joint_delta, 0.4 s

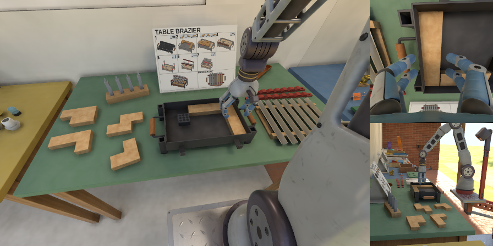R joints 10 14 129 -1 38 -99, 693 -73 92, -1 -1 -100, 0 100 -1, 61, tips 18 -39 147, 18 38 146, -18 39 147, -18 -39 147. Torso joints 355. Base. Camera 308 179 503, 65 -9 -76, -14 -99 0

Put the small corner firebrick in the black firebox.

R486475494500531509508t500496500i500505501m500504500r500496500
